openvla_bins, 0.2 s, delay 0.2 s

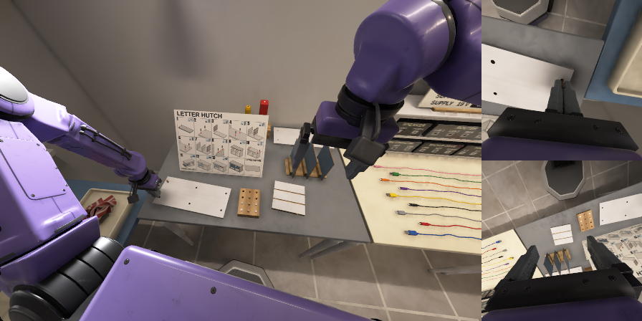R 164 9 320, 0 61 79, -97 -19 15, 94. L -366 141 692, 0 62 79, -99 -8 7, 6. Base. Head 14 52. Camera 688, 0 -62 -79

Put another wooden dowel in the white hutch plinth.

128 128 128 128 128 128 255 128 128 128 128 128 128 0 128 128 128 128 128
